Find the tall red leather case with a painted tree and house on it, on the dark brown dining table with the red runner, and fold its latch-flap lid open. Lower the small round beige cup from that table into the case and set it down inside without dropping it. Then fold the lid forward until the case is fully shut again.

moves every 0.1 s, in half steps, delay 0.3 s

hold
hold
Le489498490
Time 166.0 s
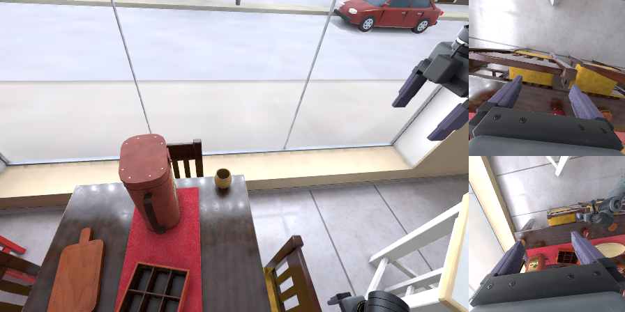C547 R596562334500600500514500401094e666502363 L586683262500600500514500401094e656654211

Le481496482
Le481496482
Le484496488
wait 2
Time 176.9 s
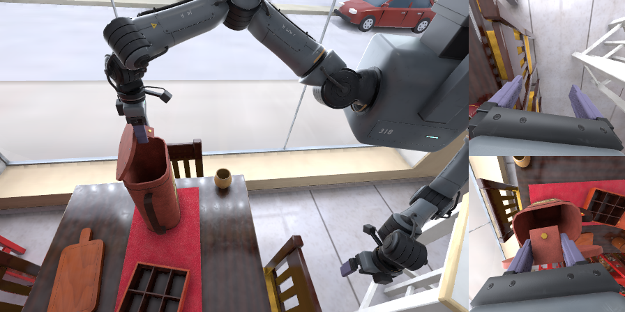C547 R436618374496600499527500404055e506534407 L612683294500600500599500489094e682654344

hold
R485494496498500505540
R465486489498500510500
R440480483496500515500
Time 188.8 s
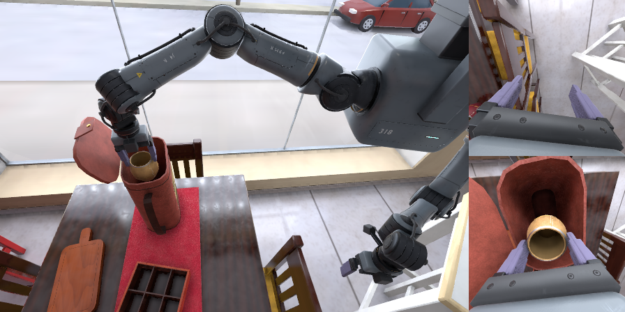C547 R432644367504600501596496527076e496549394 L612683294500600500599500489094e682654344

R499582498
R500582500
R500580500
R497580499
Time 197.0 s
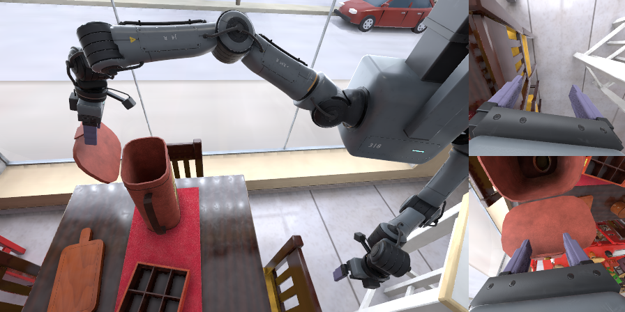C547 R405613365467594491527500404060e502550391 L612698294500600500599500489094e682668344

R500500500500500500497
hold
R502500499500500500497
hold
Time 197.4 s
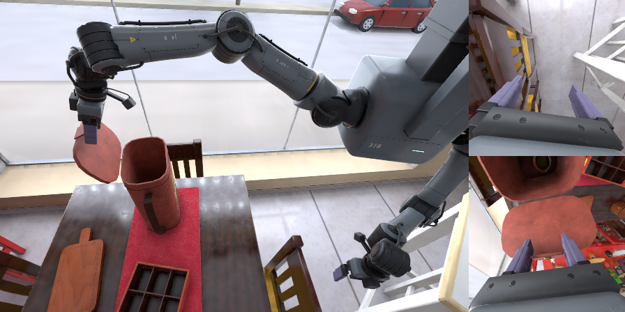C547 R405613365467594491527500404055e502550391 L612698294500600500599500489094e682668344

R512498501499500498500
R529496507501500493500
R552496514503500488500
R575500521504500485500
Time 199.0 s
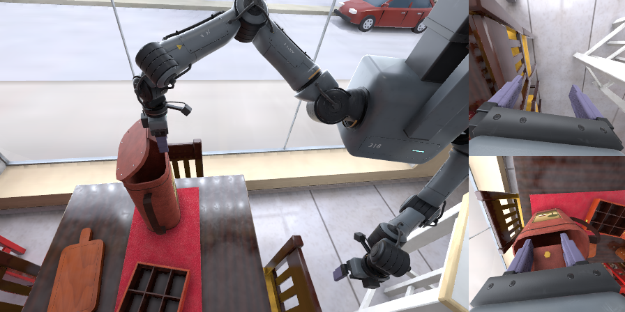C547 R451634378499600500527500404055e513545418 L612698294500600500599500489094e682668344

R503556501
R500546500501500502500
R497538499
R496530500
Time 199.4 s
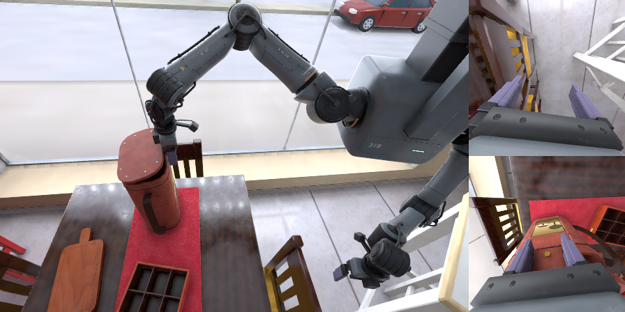C547 R455651379501600500527500404055e510552421 L612698294500600500599500489094e682668344

R495524498
R496520500500500500500
R497514499
hold
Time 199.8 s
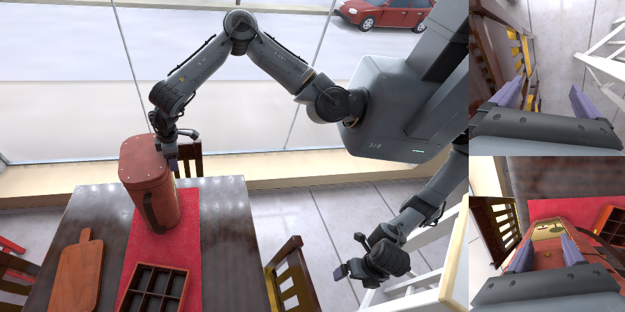C547 R454659379500600500527500404055e508556421 L612698294500600500599500489094e682668344

hold
hold
R500504500499500498521
hold
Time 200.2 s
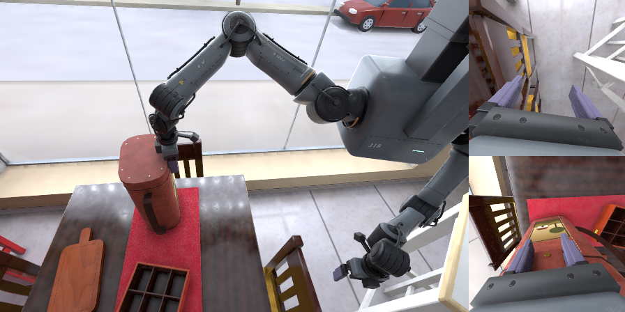C547 R454661379500600500527500404054e507557420 L612698294500600500599500489094e682668344

hold
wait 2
R498500501
R503498501
R523492507
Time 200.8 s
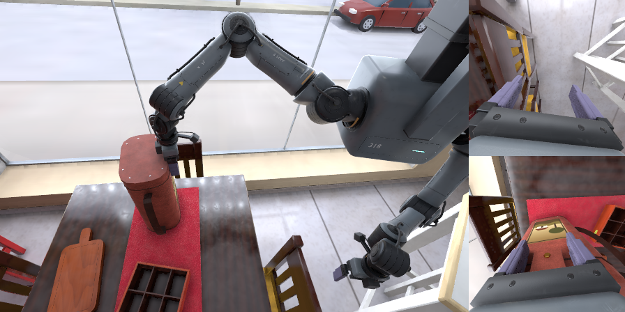C547 R454661379500600500527500404075e507557420 L612698294500600500599500489094e682668344

R543478514
R548448514
R542418512
R532396508
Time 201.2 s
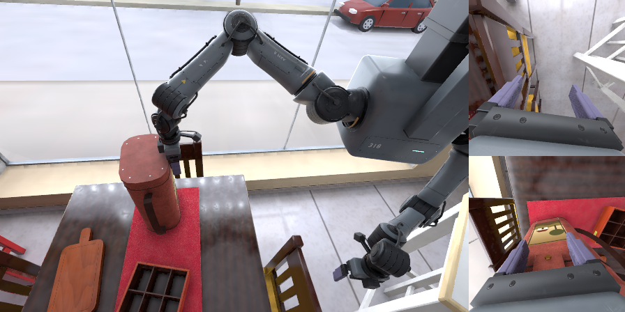C547 R457660380500600500527500404075e508556422 L612698294500600500599500489094e682668344

R525390506
R519408504e540452502
R512432503e530462498
R507462501
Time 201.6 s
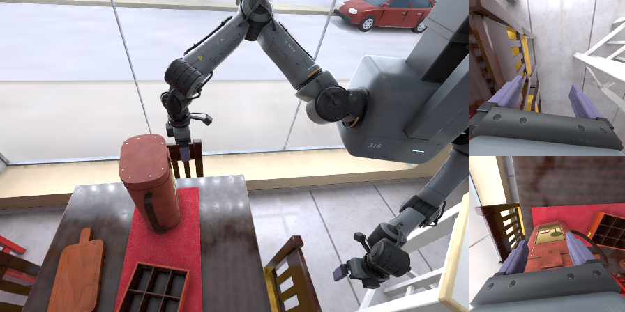C547 R466641382500600500527500404075e518547429 L612698294500600500599500489094e682668344

hold
hold
hold
hold
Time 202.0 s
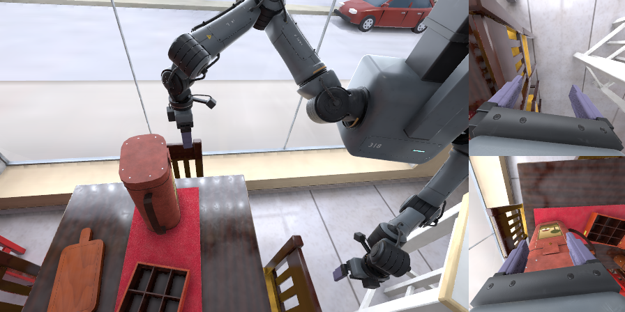C547 R468629383500600500527500404075e524540430 L612698294500600500599500489094e682668344

hold
hold
hold
hold
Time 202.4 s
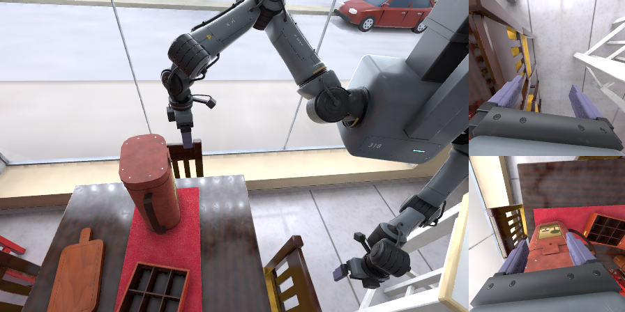C547 R468629383500600500527500404075e524540429 L612698294500600500599500489094e682668344

hold
hold
hold
hold
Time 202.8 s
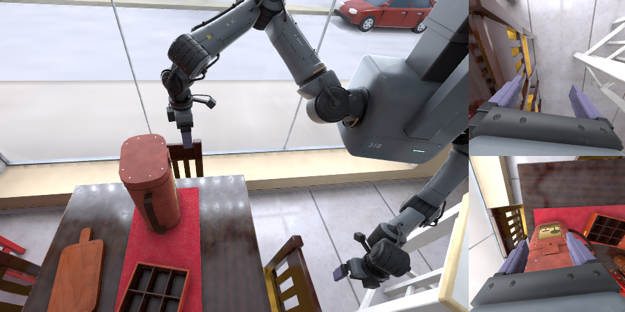C547 R468629383500600500527500404075e524540429 L612698294500600500599500489094e682668344

done
